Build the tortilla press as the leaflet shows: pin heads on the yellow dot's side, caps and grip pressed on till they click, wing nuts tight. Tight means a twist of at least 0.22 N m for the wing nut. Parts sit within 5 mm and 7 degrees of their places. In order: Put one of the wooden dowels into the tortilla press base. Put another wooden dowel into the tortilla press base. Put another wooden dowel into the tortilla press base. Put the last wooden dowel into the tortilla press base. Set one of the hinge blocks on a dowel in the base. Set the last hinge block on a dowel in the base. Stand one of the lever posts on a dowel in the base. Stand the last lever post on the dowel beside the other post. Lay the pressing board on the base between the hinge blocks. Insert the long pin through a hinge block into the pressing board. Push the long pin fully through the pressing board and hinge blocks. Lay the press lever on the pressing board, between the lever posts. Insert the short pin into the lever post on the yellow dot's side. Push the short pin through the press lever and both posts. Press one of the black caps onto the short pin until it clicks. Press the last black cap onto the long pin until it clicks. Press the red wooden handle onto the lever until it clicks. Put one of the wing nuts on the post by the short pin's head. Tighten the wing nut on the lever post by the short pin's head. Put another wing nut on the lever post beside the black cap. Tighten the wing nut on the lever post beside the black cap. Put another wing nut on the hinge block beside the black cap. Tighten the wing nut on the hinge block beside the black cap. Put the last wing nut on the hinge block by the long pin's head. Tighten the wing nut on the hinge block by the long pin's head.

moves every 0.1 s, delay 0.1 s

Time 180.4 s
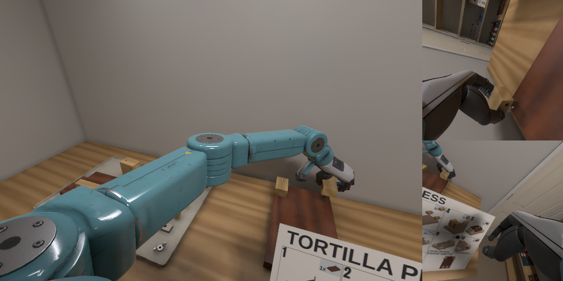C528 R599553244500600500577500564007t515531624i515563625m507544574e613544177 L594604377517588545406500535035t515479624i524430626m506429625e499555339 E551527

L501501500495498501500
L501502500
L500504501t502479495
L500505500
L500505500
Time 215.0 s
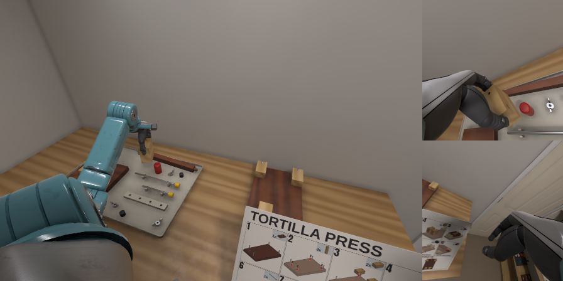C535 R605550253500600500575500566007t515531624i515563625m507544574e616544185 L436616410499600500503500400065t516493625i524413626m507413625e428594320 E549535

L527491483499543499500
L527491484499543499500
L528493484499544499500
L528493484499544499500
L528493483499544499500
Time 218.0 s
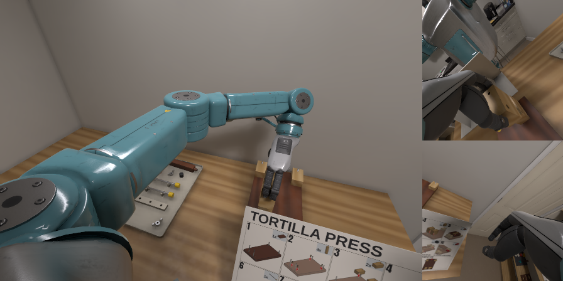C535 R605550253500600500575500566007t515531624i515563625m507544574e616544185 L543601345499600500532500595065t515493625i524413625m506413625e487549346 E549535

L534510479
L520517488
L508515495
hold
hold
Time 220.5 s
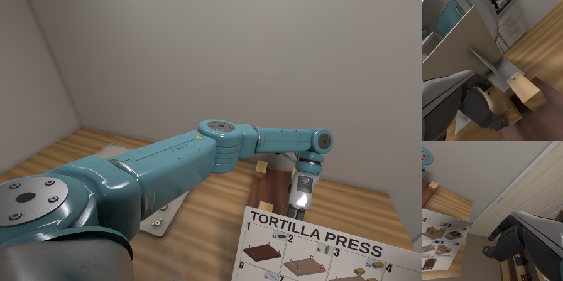C535 R605550253500600500575500566007t515531624i515563625m507544574e616544185 L555624336499600500531500595065t516493625i524413625m506413625e503561335 E549535

L500507500
L500507500
L500507500
L500506500
L500503500
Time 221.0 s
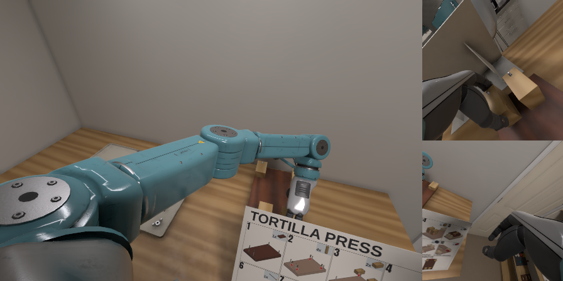C535 R605550253500600500575500566007t515531624i515563625m507544574e616544185 L555628337499600500531500595065t516493625i524413625m506413625e504563334 E549535

L500501500
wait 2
L500501500t500490500i499505500m500505500
Lt499500500i500500501m500501500
Lt500501500i500499500m500499500
Lt500501500i500499500m500498500
Lt500501500i500498500m500498500
Lt500502500i500497500m500497500
Lt500505500i500495500m500496500
Lt500504500i500497500
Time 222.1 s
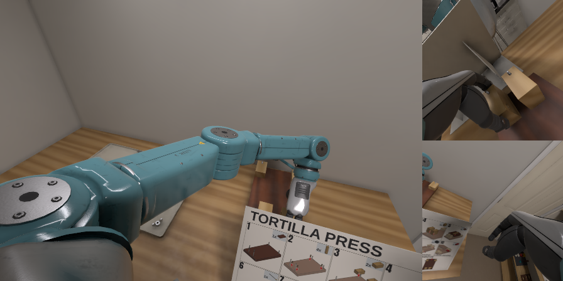C535 R605550253500600500575500566007t515531624i515563625m507544574e616544185 L555629337499600500531500595072t515496625i524409626m506409625e505564334 E549535

hold
hold
L500493500e499493503
L500481500e496487507
L501473500498499497500
L502472500493498493500
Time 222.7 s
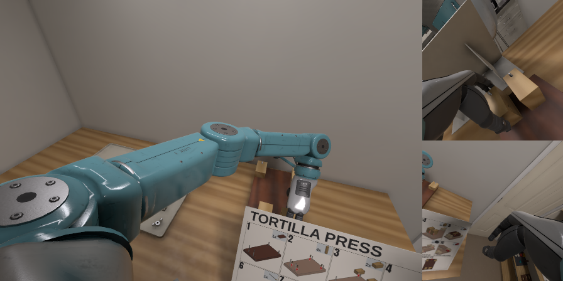C535 R605551254500600500575500566007t515531624i515563625m507544574e616544185 L555626337500600501531500595078t515500625i524407626m506407625e504561335 E549535

L505471500487495487500t500495500i499505500m500506500
L509468498481492482500t500490500i499511500m500511500
L512461496476488480500t500489500i500511500m500512500
L513451494472484479500t500489500i500511500m500511500e472504513
L506447494469481481500t500491500i500505500m500505500
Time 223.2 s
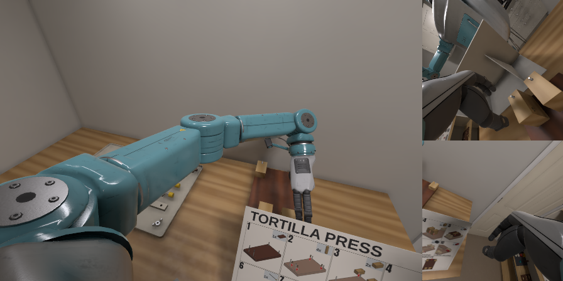C535 R605551253500600500575500566007t515531624i515563625m507544574e616544185 L560609335525594477522517596059t515491625i524417626m506417625e494560341 E549535

L494448495466479485500t500497500i500505500m500504500
L477456497465478490500t500498500e439533506
L459466499464477494500m500502500e425541498
L447477501466479498500t500491499i500505499m500505499e418537489
L443487501471482502500t500499500i500500499m501500500e421522484
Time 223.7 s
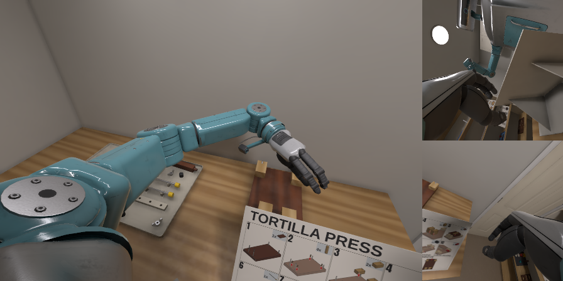C535 R605550253500600500575500566007t515531624i515563625m507544574e616544185 L555583331560561448497566575045t515484625i524424626m506424625e466571345 E549535

L445494500475486505500i500499500e428509481
L450498500479488506500m500498500e438508477
L454501499482490506500t500501500e448513471
L456503499483491507500e455515467
L455503498484491508500e457511464
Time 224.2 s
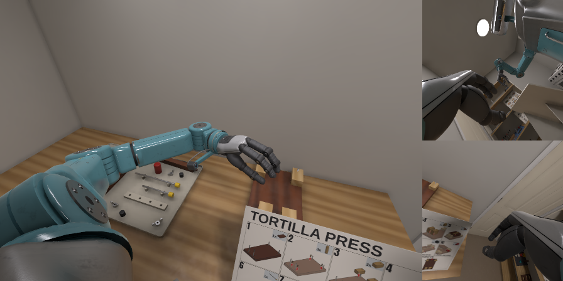C535 R605550253500600500575500566007t515531624i515563625m507544574e616544185 L528578332571543444476589538043t515482625i524424625m506424625e430578334 E549535

L455503497485492509500e459509461
L454503496485492510500e463510457
L447504496483490512500e464513444
L438505494480488516500e465513432
L432504491479487521500e470509426
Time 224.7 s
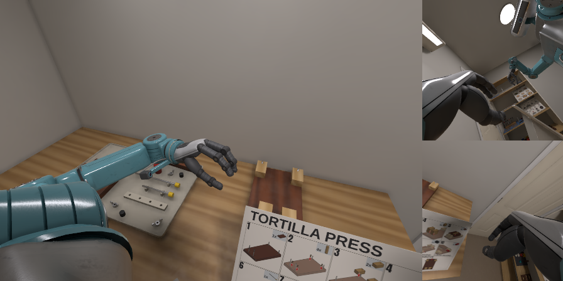C535 R605550253500600500575500566007t515531624i515563625m507544574e616544185 L504579330574540446456590507043t515482625i524424625m506424625e409584312 E549535

L432504490480486524500e476503428
L434503490481484528500e483497435
L436503490482483531500e488492445
L438504495484482534500e492491459
L441506502487481536500e496494476
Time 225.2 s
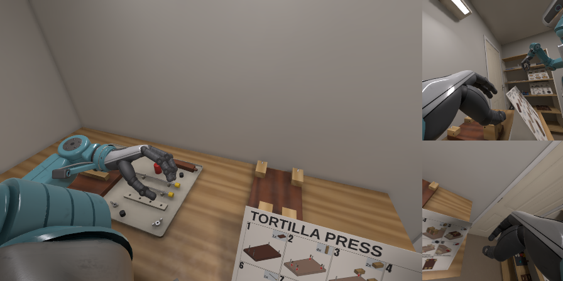C535 R605550253500600500575500566007t515531624i515563625m507544574e616544185 L469581326568554450427558463043t515482625i524424625m506424625e398584277 E549535

L444511513491480535500e497494494
L446516524495481534500e495492505
L449520533498483530500e494490514
L452523538500484527500e494489516
L455526542503486523500e494488517
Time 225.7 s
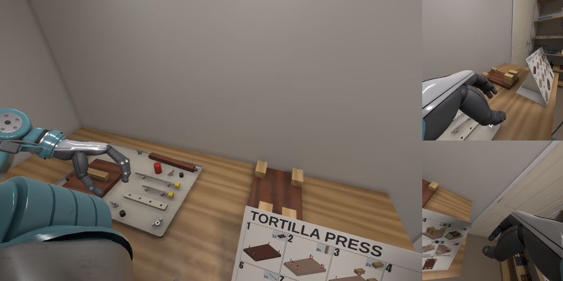C535 R605550253500600500575500566007t515531624i515563625m507544574e616544185 L439588334543581461427506432043t515482625i524424625m506424625e395580274 E549535

L457528544505488521500e500498521
L459530544505490519500e503502522
L461531545506490517500
L461531545507491516500
L461532545508492516500
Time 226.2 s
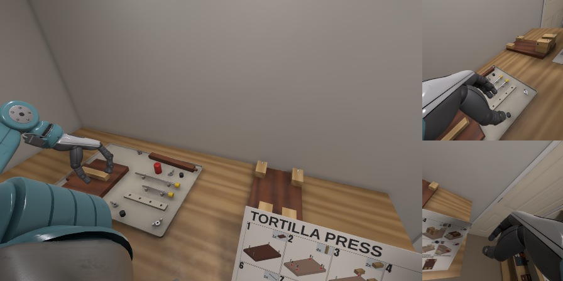C535 R605550254500600500575500566007t515531624i515563625m507544574e616544185 L417602357519595474444488418043t515482625i524424625m506424625e394577284 E549535

L462533545509492516500
L463533545509492516500
L464534544511493516500
L465534543512493516500
L469532538514494517500
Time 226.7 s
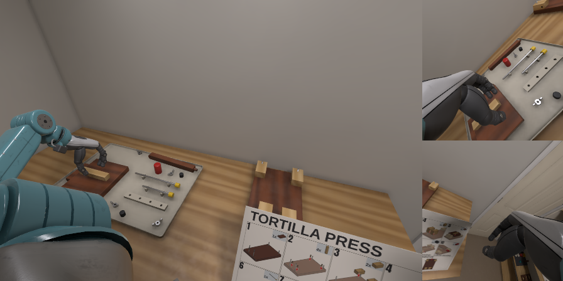C535 R605551253500600500575500566007t515531624i515563625m507544574e616544185 L396618381495599489459488409043t515482625i524424625m506424625e396576296 E549535

L475529531515495518500
L483526520513496516500
L490524512510497511500
L496516506505499506500
L499508501502500503500
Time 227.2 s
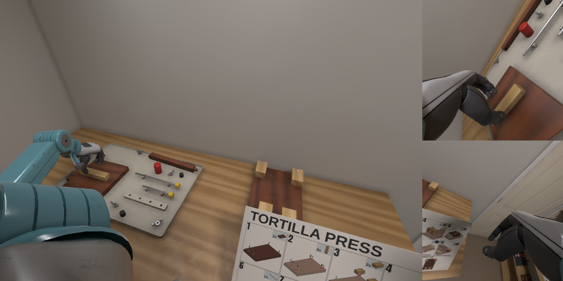C535 R605551253500600500575500566007t515531624i515563625m507544574e616544185 L384631396470595509469499405043t515482625i524424625m506424625e401582299 E549535

hold
hold
hold
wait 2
L500501500
hold
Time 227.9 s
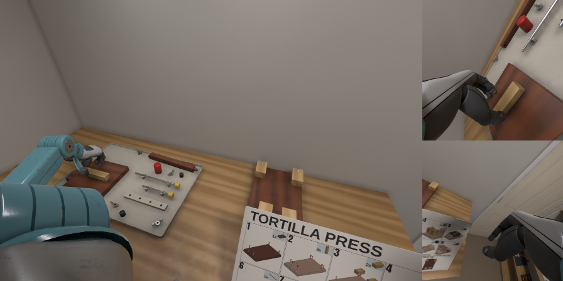C535 R605551253500600500575500566007t515531624i515563625m507544574e616544185 L383633396467594511469500405043t515482625i524424625m506424625e401583298 E549535

hold
hold
L499508502
L497516503
L497517503
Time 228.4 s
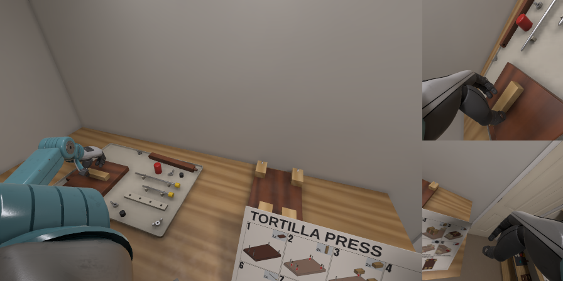C535 R605551254500600500575500566007t515531624i515563625m507544574e616544185 L383635397467594511469500405043t515482625i524424625m506424625e402583299 E549535

L497513502
L498508501
L498504500t500497500i500503500m500502500
L499502500t500494500i500505500m500504500
Li500505500m500504500
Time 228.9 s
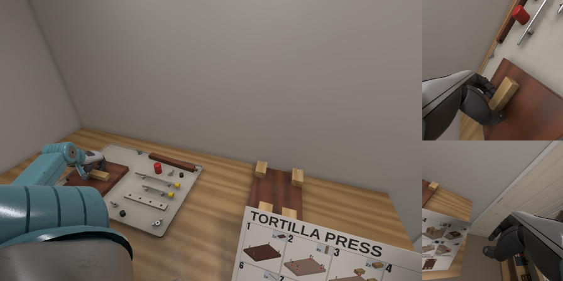C535 R605551253500600500575500566007t515531624i515563625m507544574e616544185 L382640397467594511469500405040t515481625i524426625m506425625e403584301 E549535

Lt500495500i500505500m500504500
Lt500496500i500505500m500504500
Lt500496500i500505500m500504500
Lt500495500i500505500m500504500
Lt500495500i500505500m500504500
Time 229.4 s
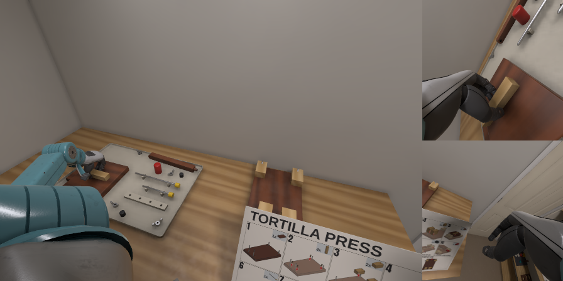C535 R605551253500600500575500566007t515531624i515563625m507544574e616544185 L382640398467594511469500405026t515474625i524433625m506432625e403585301 E549535

Lt500501500i500506500m500504500
Lt500501499i500501499m500505500
L499501500t500489497i499505498m500503499
L499498499t502472491i498512496m500509496
L499494499t504459482i497519493m499516492
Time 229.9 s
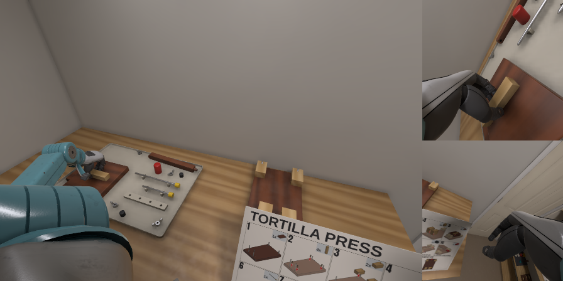C535 R605551253500600500575500566007t515531624i515563625m507544574e616544185 L382640397467594511469500405022t515472624i524436625m506435625e403585301 E549535

L500490501t505458479i497522491m499519490
L501485502i497523491m499520490
L501480501
L501474500
L501471500e491488498
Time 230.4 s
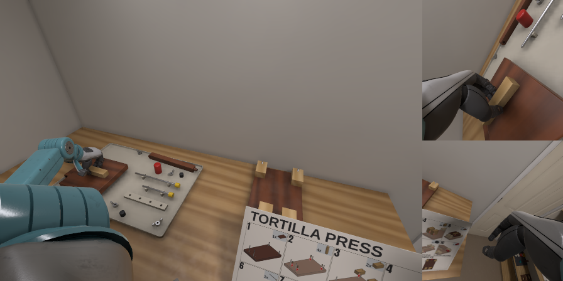C535 R605550253500600500575500566007t515531624i515563625m507544574e616544185 L382635397467594511469500405019t516470624i525436625m508435625e402583300 E549535

L501471500
L501469500
L501467500
L500477500
hold
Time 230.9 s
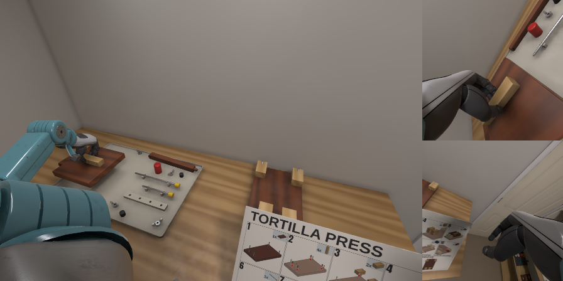C535 R605550253500600500575500566007t515531624i515563625m507544574e616544185 L382620397467594511469500405019t516470624i525436625m508435625e398577299 E549535

hold
L501498500
hold
B502496498
B507485491
B513470482
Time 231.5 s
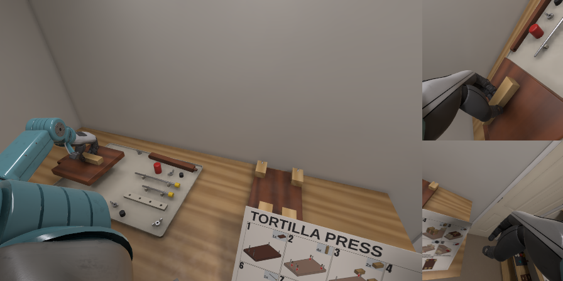C535 R605550253500600500575500566007t515531624i515563625m507544574e617544185 L382619397467594511469500405019t516470624i525436625m508435625e399577299 E549535

B517460476
B518459475
L501497499 B515466479
B509480488
Lt506460479m497521489 B506492494
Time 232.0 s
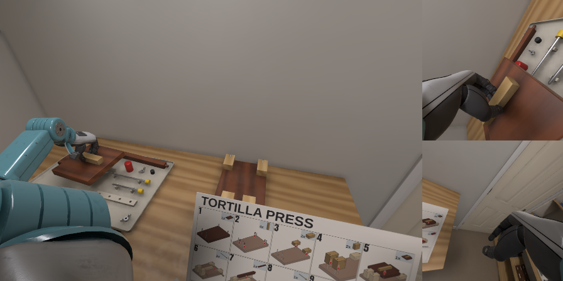C535 R604551254500600500575500566007t515531624i515563625m507544574e615544186 L381618398467594511469500405019t516470624i525436625m508435625e397577300 E549535

B512491492
B524482484
Lm502519491 B533473477
B535471476
B530475480
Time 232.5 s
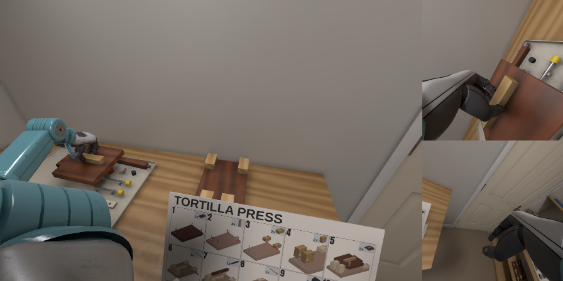C535 R605550253500600500575500566007t515531624i515563625m507544574e617544185 L382619397468594511469500405019t518470624i525435626m504437624e399577299 E549535

B518485488
Lt501459479m498519490
hold
hold
hold
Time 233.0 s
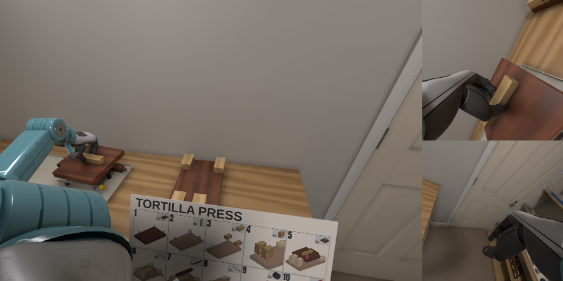C535 R605550253500600500575500566007t515531624i515563625m507544574e617544185 L382619397467594511469500405019t519470624i525435626m506436625e398577299 E549535

hold
hold
hold
L510498504500504500500
L523497509500509500500
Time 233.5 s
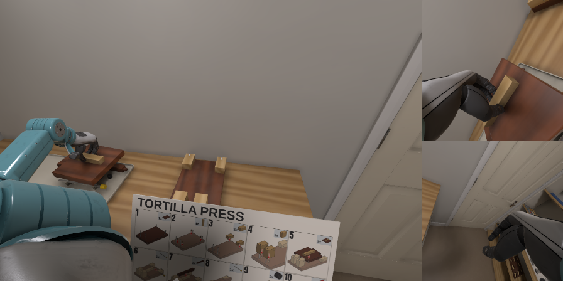C535 R605550253500600500575500566007t515531624i515563625m507544574e617544185 L382619397467594511469500405019t518470624i525435626m506436625e398577299 E549535

L538495512501514500500t501460480i495524491
L547495511501517500500
L556495507500520500500
L562494504500522500500
L565493500501523499500
